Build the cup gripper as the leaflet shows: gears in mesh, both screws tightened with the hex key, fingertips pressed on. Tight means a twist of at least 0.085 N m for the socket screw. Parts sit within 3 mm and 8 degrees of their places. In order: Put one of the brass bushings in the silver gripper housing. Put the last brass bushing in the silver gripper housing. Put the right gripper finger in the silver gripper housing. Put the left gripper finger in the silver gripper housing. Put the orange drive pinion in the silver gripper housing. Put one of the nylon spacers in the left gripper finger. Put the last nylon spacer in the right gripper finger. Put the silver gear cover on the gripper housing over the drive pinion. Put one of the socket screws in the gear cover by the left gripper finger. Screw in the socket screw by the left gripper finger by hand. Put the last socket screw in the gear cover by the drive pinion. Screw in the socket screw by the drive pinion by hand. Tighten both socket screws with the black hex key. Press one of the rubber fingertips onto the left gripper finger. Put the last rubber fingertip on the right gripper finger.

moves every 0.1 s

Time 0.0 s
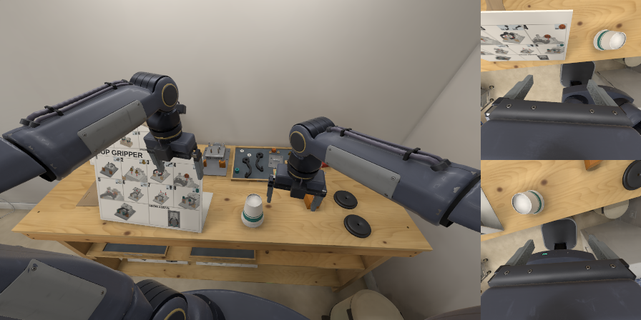C543 R536609326500600500597500477110e571534257 L458593340500600500597500476110e427536268 E513543

R500499499 L500499499
E493499
E474496
E446493
E414488
E384484
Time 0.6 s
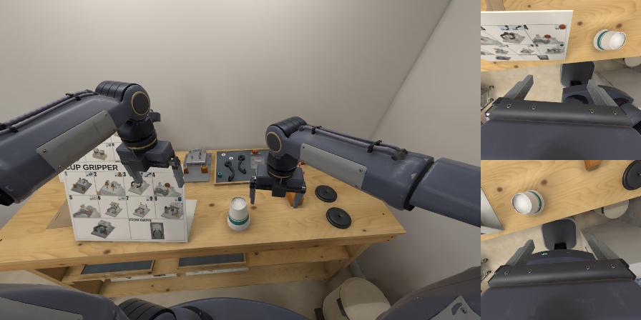C541 R519610330500600500600500493110e565534269 L440593331500600500600500493110e422536255 E504541

E359481
R501500499 E342479
E333477
E332477
E339478
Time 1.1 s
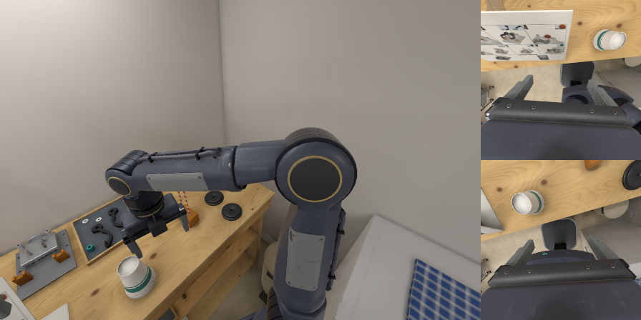C535 R442612313500600500575500566110e518536303 L386596257500600500575500566110e428538191 E458535

E355480
E377483
E405487
E439492
hold
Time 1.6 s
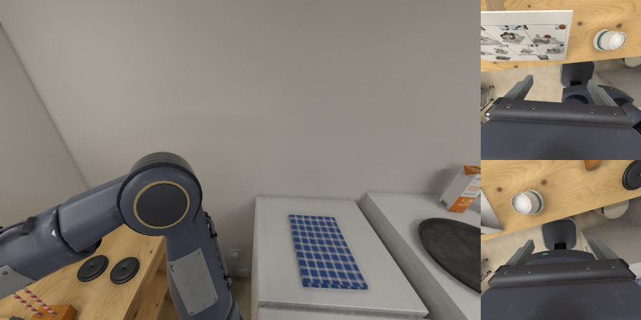C530 R404614263500600500522500597110e472538299 L391597185500600500522500597110e463540155 E423530

hold
hold
hold
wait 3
B500500498
B500501492
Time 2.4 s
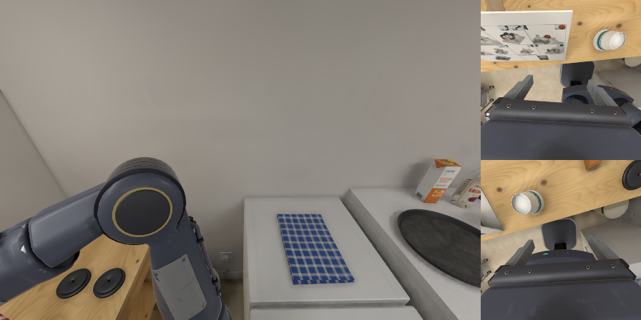C530 R403614258500600500518500598110e469538297 L393597180500600500518500598110e467540153 E420530

B501502483
B501504475
B502505467
B502506460
B502506452
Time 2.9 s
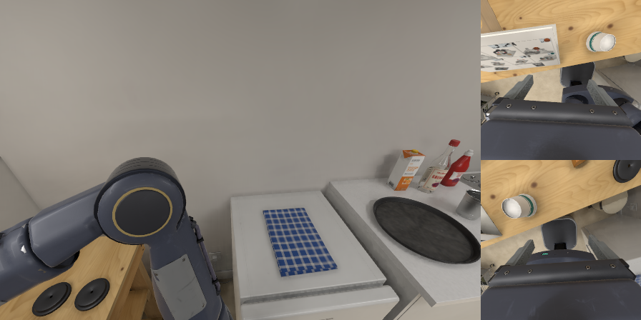C530 R403614258500600500518500598110e468538297 L393597180500600500518500598110e468540153 E420530

B502507445
B503509438
B504510434
B504510427
B504510425
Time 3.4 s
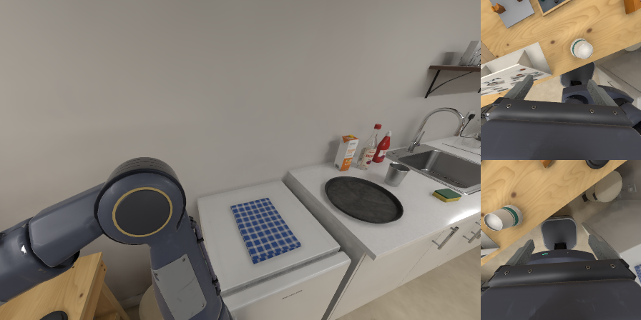C530 R403614258500600500518500598110e468538297 L393598180500600500518500598110e469540153 E420530

B504511420
B505512415
B505512413
B505512412
B504512413
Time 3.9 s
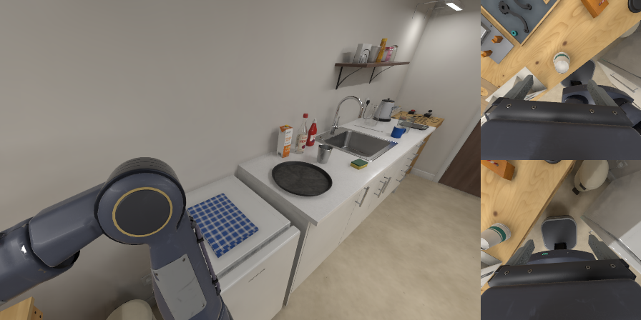C530 R403614258500600500518500598110e467538297 L393597180500600500518500598110e470540153 E420530

B504512412
B505512412
B505512412
B505511417
B504511419
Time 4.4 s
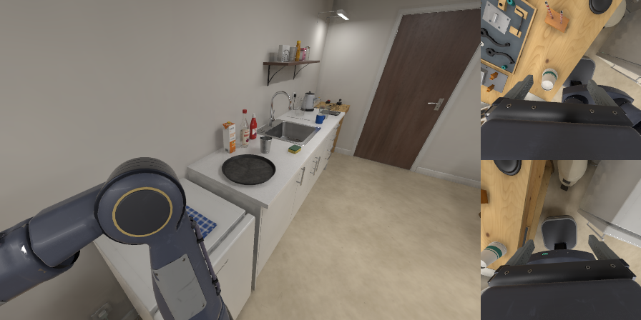C530 R403614258500600500518500598110e467538297 L393597180500600500518500598110e469540153 E420530

L502499501 B504511421
B503510428
B504509434
B503509437
B503508444
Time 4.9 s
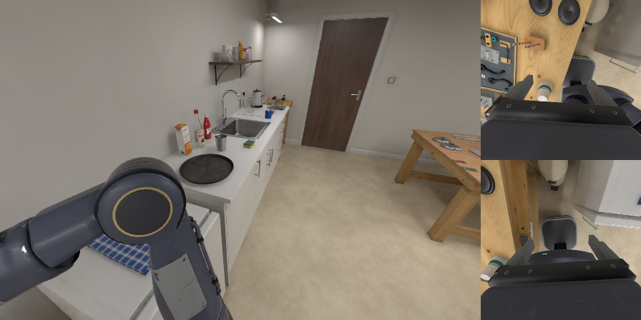C530 R403614258500600500518500598110e468538297 L393598180500600500518500598110e469540153 E420530

B502507451
B502505460
B502504466
B501503475
B501503483
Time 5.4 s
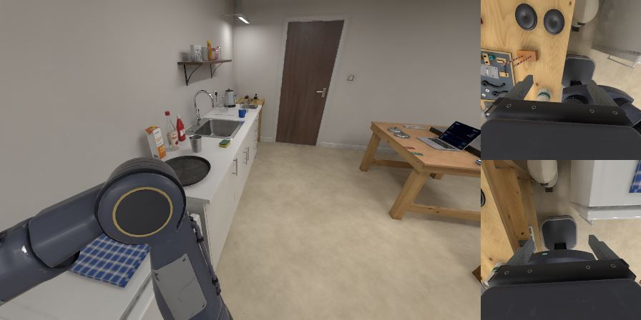C530 R403614258500600500518500598110e469538297 L393598180500600500518500598110e467540153 E420530

B500502491
hold
hold
hold
hold
E502500
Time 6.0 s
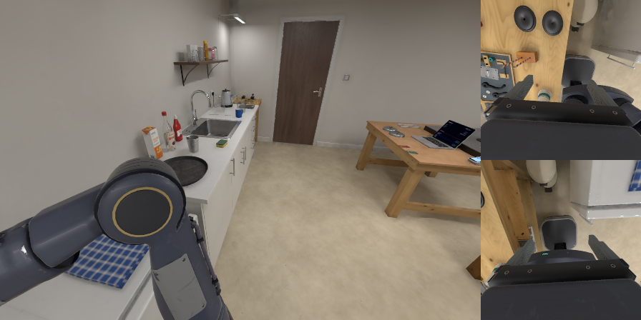C530 R403614258500600500518500598110e469538297 L393597180500600500518500598110e467540153 E420530

E511501
E527502
E550504
E575507
E599509
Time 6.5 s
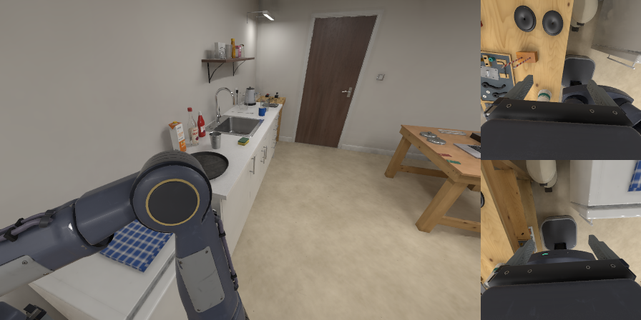C530 R407614270500600500529500596110e478538301 L388597193500600500530500596110e458540158 E427531

E621511
E641513
E657514
E671516
E682517
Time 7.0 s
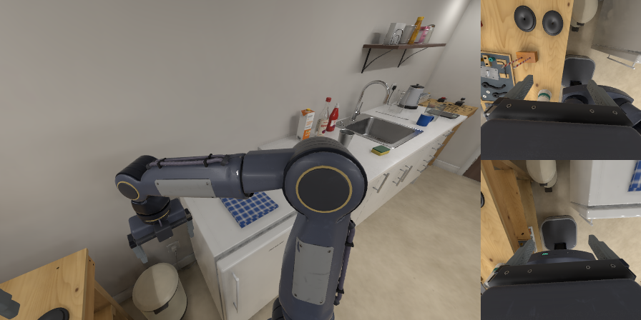C534 R453612319500600500583500556110e527537299 L391596271500600500583500556110e424539200 E465534

E689517
E691517
E689517
E685517
E678516
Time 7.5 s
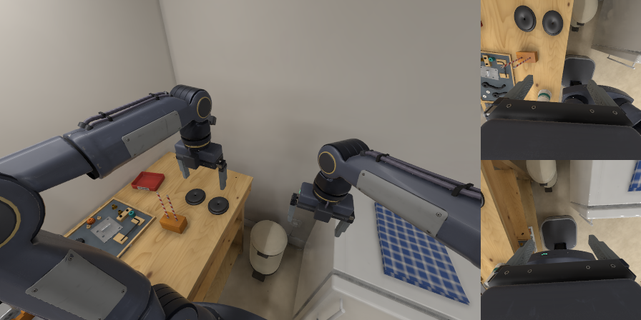C540 R558610314500600500589500454110e575535239 L486594346500600500589500454110e438537284 E527540

E665515
E648514
E631512
E610510
E587508
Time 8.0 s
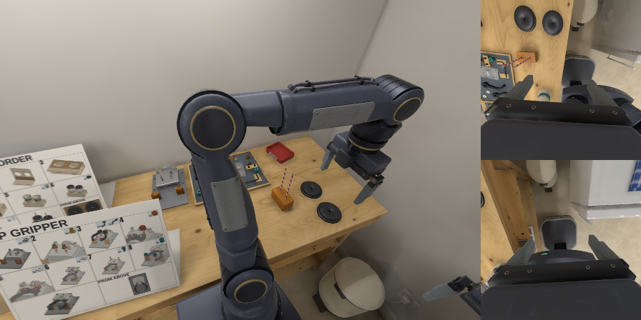C544 R600609251500600500531500405110e560533185 L571593324500600500531500405110e494535312 E572544

E561506
E536503
hold
hold
hold
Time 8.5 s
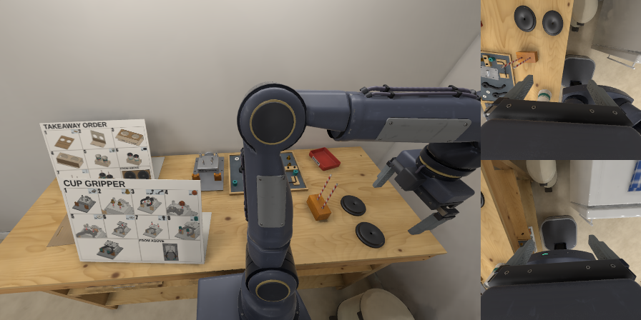C545 R602609229500600500510500401110e549533173 L589592307500600500510500401110e511535312 E584545

hold
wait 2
L496499504500499500500
L492500510500497500500
L486501519500495500500
L482502527500493500500
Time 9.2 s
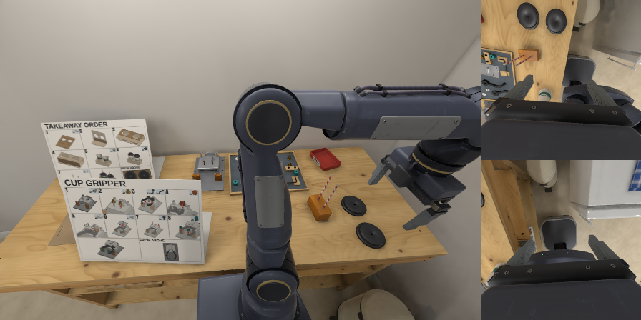C545 R602609229500600500510500401110e549533173 L587593311500600500514500401110e508535312 E584545

L478504534500490500500
L476506537501489500500
L474506539501488500500
L474504540500488500500
L473505541500488500500
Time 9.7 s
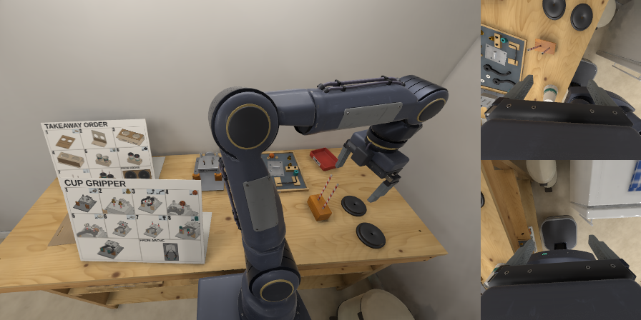C545 R602609229500600500510500401110e549533173 L575595330500600500532500405110e500536310 E584545

L474505542501488500500
L475505540501489500500
L475504538501489500500
L474507538500488500500
L475510539500488500500
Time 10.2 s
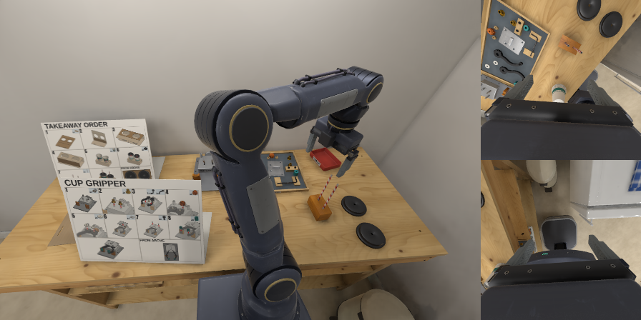C545 R602609229500600500510500401110e549533173 L562598351500600500551500414110e497535307 E584545

L479516539501489500500
L484521539501489500500
L486524538501488500500
L486525537501488500500
L486525537501488500500
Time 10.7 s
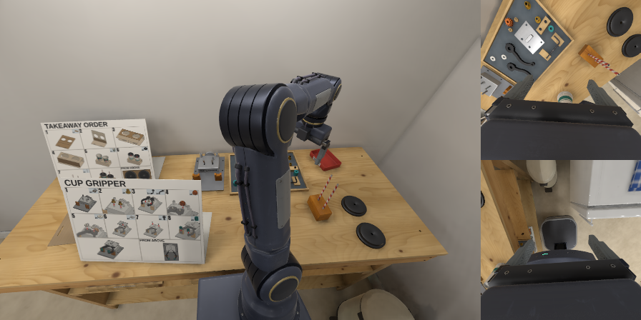C545 R602609229500600500510500401110e549533173 L554609371500600500568500427110e508534310 E584545

L488525536500488500500
L490522532500489500500
L490520527501490500500
L492514518501493500500
L495509512501496500500
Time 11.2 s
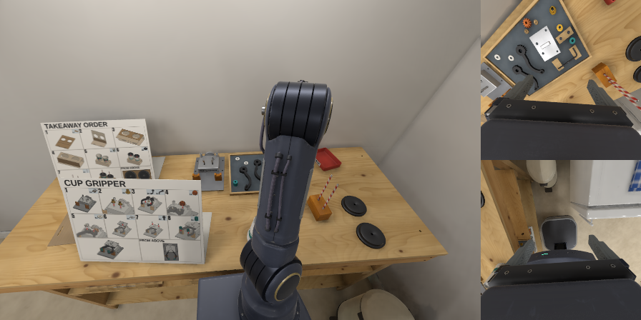C545 R602609229500600500510500401110e549533173 L549620386500600500580500439110e523537317 E584545

L498504505
hold
hold
hold
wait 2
L499497498
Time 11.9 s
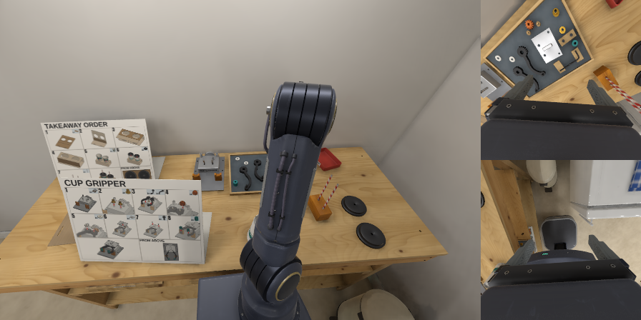C545 R602609229500600500510500401110e549533173 L549622389500600500581500441110e525538318 E584545

L499497497
hold
hold
hold
L500501502500498500460
L502503506500496500460
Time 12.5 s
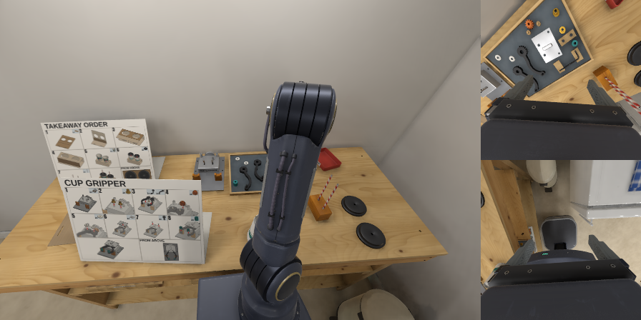C545 R602609229500600500510500401110e549533173 L549622389500600500582500442110e525537318 E584545

L506507512500492500460
L509511517500488500500
L511515522500485500460
L512517524501484500460
L512517526501483499465
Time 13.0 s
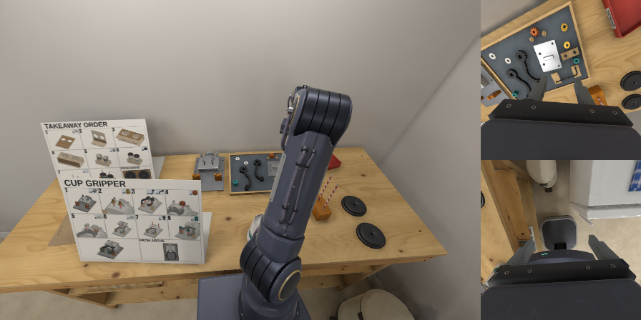C545 R602609229500600500510500401110e549533173 L554629399499600500593501463047e536544326 E584545

L512516526501483499500
L512515526500483499500
L513516524500483500500
L513521524500484500500
L512526523501485500500
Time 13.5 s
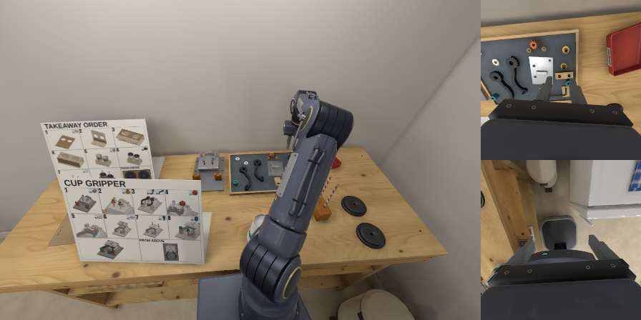C545 R602609229500600500510500401110e549533173 L561637412500600499599500489034e547557337 E584545

L509529522501487500500
L506527518501489500500
L503519513501492499500
L501511508501495499500
L499503503
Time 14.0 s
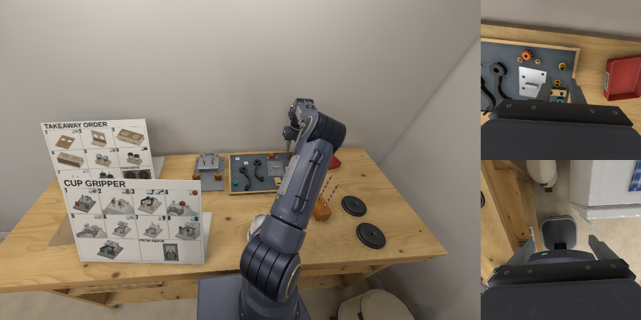C545 R602609229500600500510500401110e549533173 L564650420500600500600500507034e551569345 E584545

L499500500500500500500
hold
hold
L499501500500500500488
L500503500
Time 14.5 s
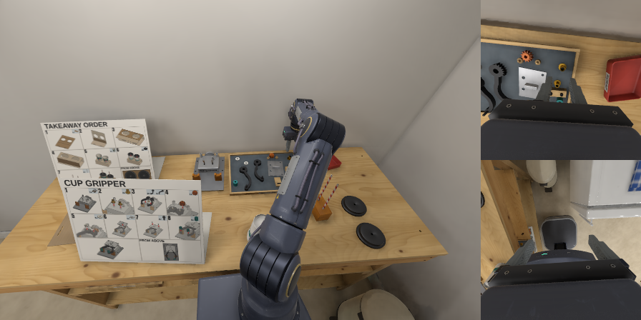C545 R602609229500600500510500401110e549533173 L564650421500600500600500507034e551570346 E584545

L500507501
L500510503
L500514504
L501516504
L501517503
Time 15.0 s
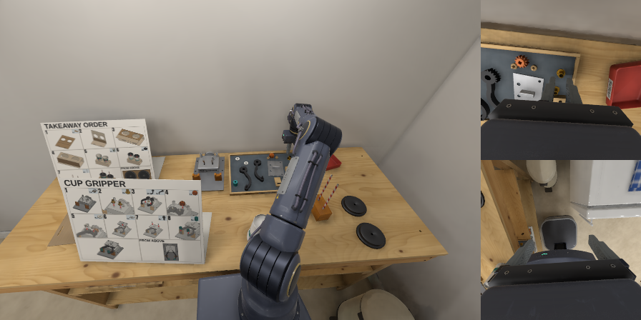C545 R602609229500600500510500401110e549533173 L564657423500600499600500507022e552574349 E584545

L500517502
L500515501
L500513500
L499509499
L499504499
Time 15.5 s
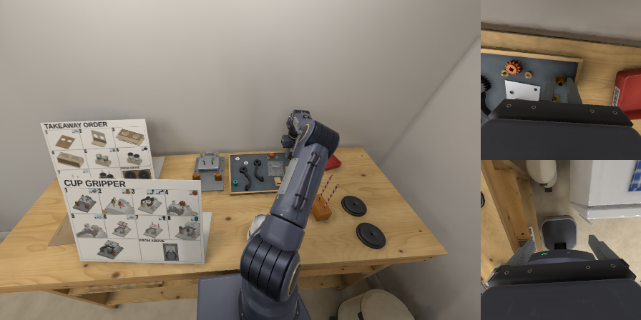C545 R602609229500600500510500401110e549533173 L564664424500600500600500507022e553579351 E584545

L499501499
hold
hold
hold
L499499498501500500478
hold
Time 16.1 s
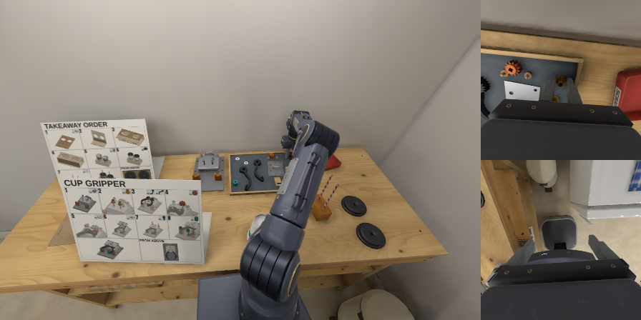C545 R602609229500600500510500401110e549533173 L565665423500600500600500507022e553579351 E584545

L499498499
hold
hold
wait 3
L500494499
L499488498
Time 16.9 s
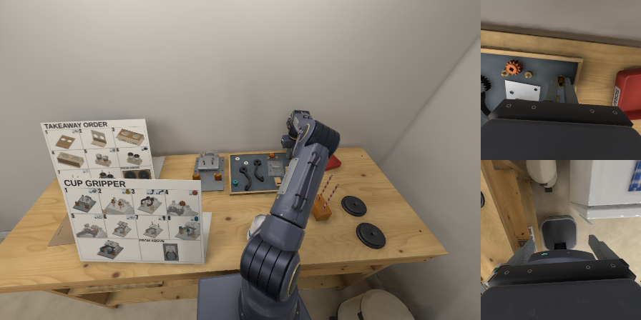C545 R602609229500600500510500401110e549533173 L565664424500600500600500507012e553578350 E584545

L497479498
L493473497
L486470495
L479470492
L471474489499500499500e489478490
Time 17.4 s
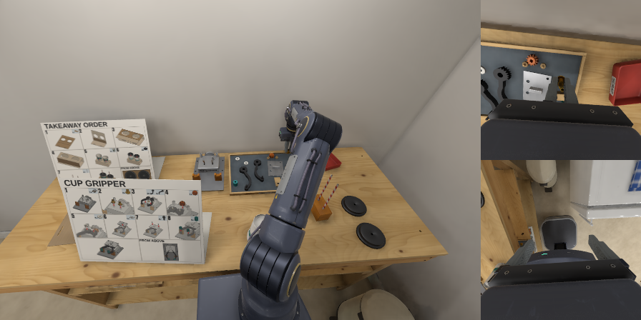C545 R602609229500600500510500401110e549533173 L558650421500600501600500507012e550570347 E584545

L465479487
L463483486
L462483486
L461484485
L461486486
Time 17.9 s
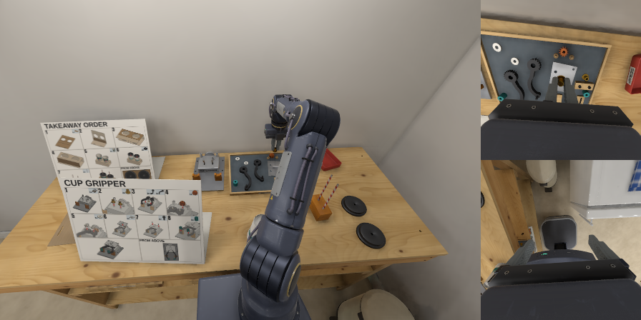C545 R602609229500600500510500401110e549533173 L541643415501600500600499507012e542558341 E584545

L459488488
L457490489
L456492490
L455493491
L454496492
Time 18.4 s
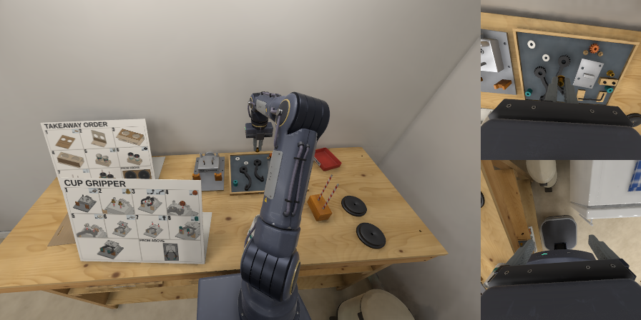C545 R602609229500600500510500401110e549533173 L518638410501600500600499507012e533552338 E584545

L453498493
L452499493
L453498493
L455498491
L456498490
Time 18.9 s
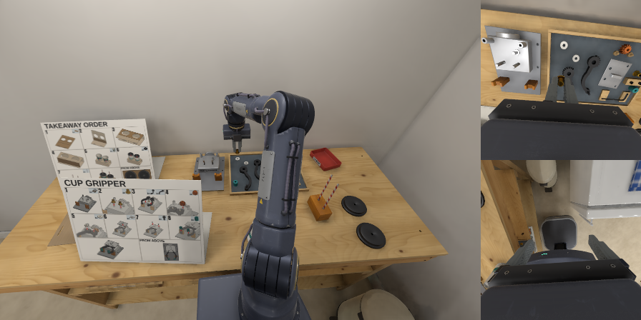C545 R602609229500600500510500401110e549533173 L497638407501600500600499507012e526552340 E584545

L458498491
L466498493
L476498495
L486499497
L494499498
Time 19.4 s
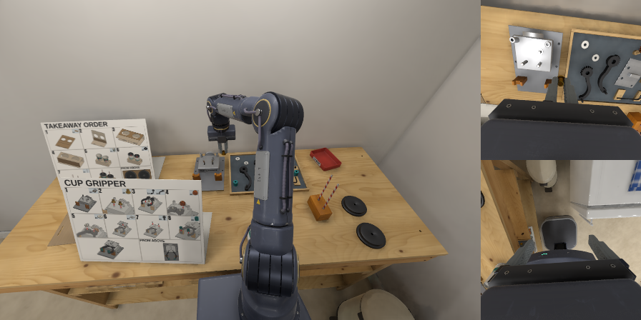C545 R602609229500600500510500401110e549533173 L481638404501600500600499507012e521553342 E584545

hold
L499499499
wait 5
L497499499
L494500499
L487501499
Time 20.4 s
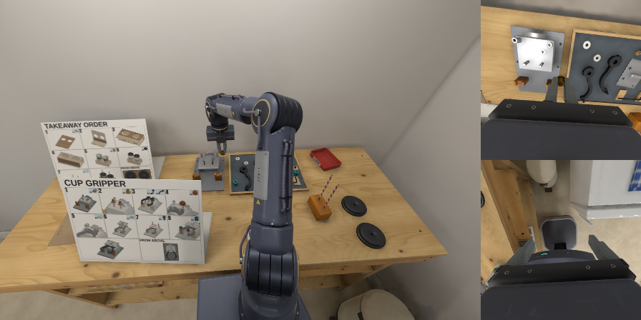C545 R602609229500600500510500401110e549533173 L480638404501600500600499507012e520554342 E584545

L482502499
L476502500
L473503501
L472503501
L475504501
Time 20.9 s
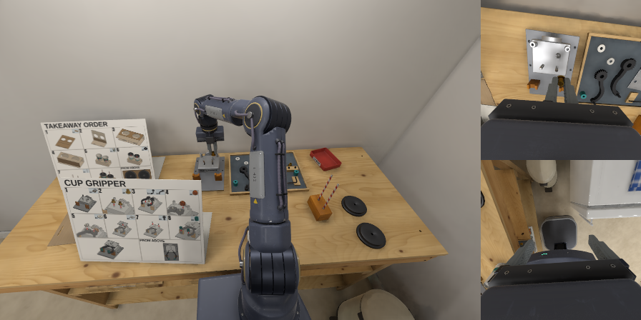C545 R602609229500600500510500401110e549533173 L468639405501600500600499507012e515558347 E584545

L476507501
L478511501
L481514501
L487514501501500501500
L491511500
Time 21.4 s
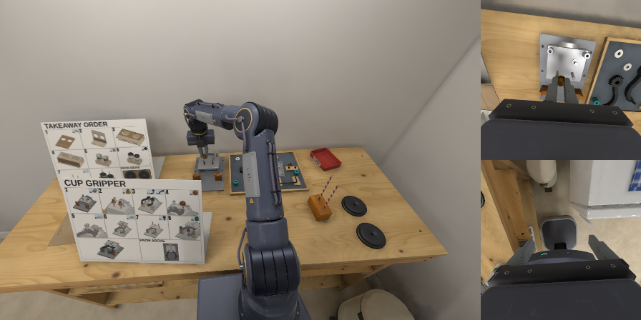C545 R602609229500600500510500401110e549533173 L458645406500600500600500507012e510564351 E584545

L494507500
hold
hold
hold
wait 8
L499501499
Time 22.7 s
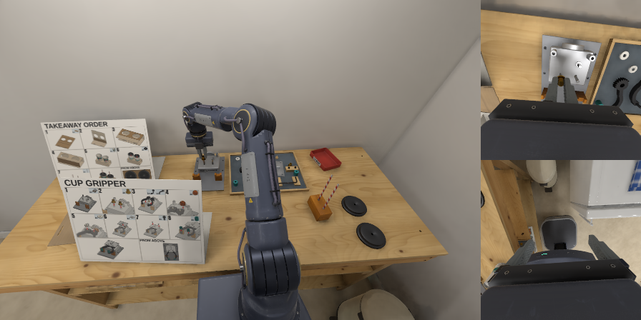C545 R602609229500600500510500401110e549533173 L457647406500600500600500507012e509566352 E584545

hold
L499502498
L499501498
L499501498
hold
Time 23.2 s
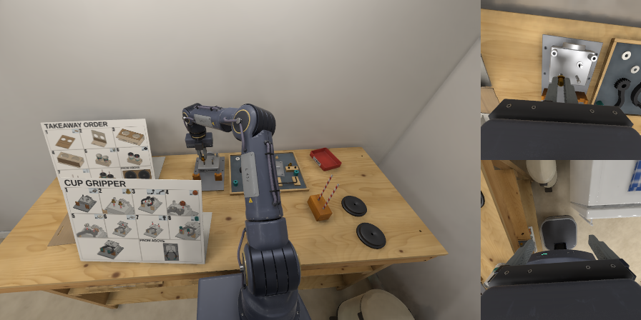C545 R602609229500600500510500401110e549533173 L456648406500600500600500507012e509566352 E584545

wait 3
L500499498
L501500498
L501500498
L500501498
L500501499
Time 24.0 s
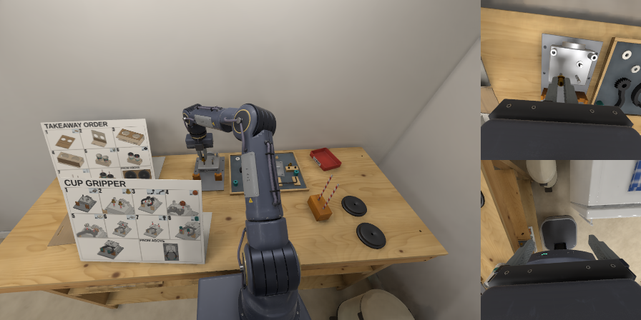C545 R602609229500600500510500401110e549533173 L457649405500600500600500507012e509566352 E584545

L499502499
L499503499
L499503499
L500504499
L500505498
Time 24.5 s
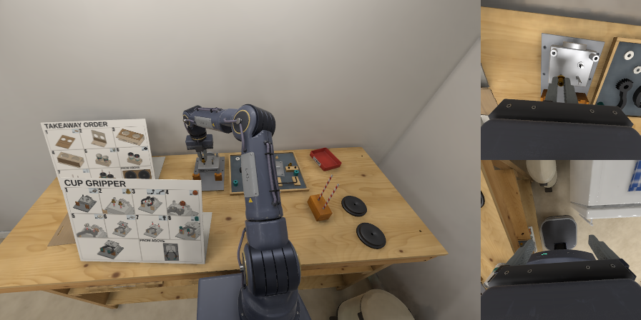C545 R602609229500600500510500401110e549533173 L457651405500600500600500507012e509567352 E584545

L500505498e503505504
L500504499
L501504499
L500504498
L500505498
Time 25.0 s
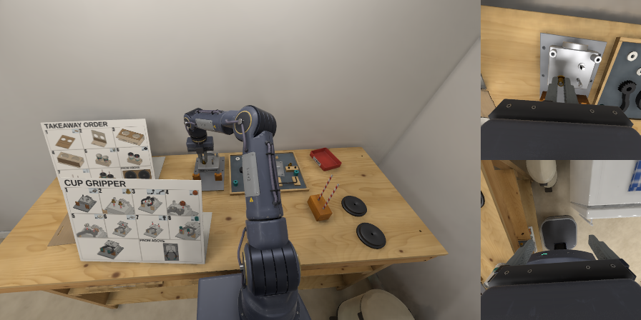C545 R602609229500600500510500401110e549533173 L457653405500600500600500507012e510568353 E584545

L500506498
L501506498
L500505498
L500504498
L500503498
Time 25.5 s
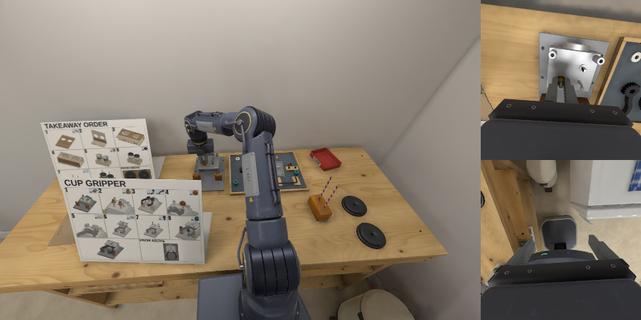C545 R602609229500600500510500401110e549533173 L457656405500600500600500507012e509569354 E584545

L500503498
L500499499
hold
L500499498
hold
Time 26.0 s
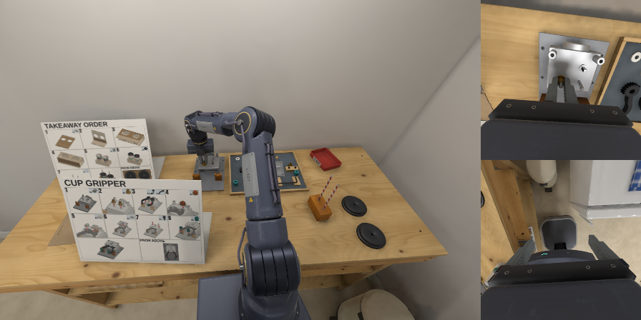C545 R602609229500600500510500401110e549533173 L457656405500600500600500507012e509569354 E584545

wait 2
L501499498500500500514
L501499498500500500510
hold
L501499498499500499500
hold
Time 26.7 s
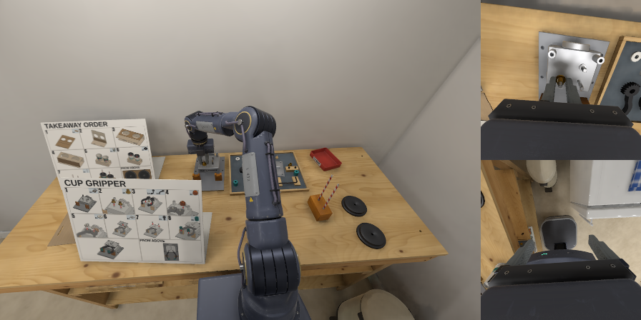C545 R602609229500600500510500401110e549533173 L457656405500600500600500507026e510569354 E584545

L499499499
hold
hold
hold
L500494500
L500488500
